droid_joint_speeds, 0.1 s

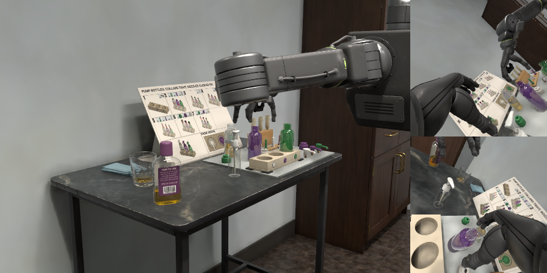R joints 80 44 -82 113 66 -60 30, 508 -69 157, -1 0 -100, 74 68 -1, 68, tips 13 -1 105, 20 79 105, 5 80 106, -8 34 55, -18 33 50. L joints 78 76 -92 134 8 -18 74, 476 136 220, 47 -43 -77, -57 51 -64, 80, tips 13 7 104, 18 -86 105, 3 -85 106, -11 -86 103, -24 -86 87. Torso joints 652. Base. Camera -310 1153 397, 65 -73 -20, -75 -66 -1

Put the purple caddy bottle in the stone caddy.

[-0.04, -0.06, 0.00, -0.07, -0.04, 0.02, -0.01, 0.16, 0.000, 0.000, 0.000, 0.000, 0.000, 0.000, 0.000, 0.000, 0.000, 0.000, 0.000, 0.000, 0.000, 0.000, 0.000, 0.00, 0.00, 0.00, 0.00, 0.00, 0.00, 0.00, 0.01, 0.000, 0.000, 0.000, 0.000, 0.000, 0.000, 0.000, 0.000, 0.000, 0.000, 0.000, 0.000, 0.000, 0.000, 0.000, 0.000, 0.000, 0.000, 0.00]
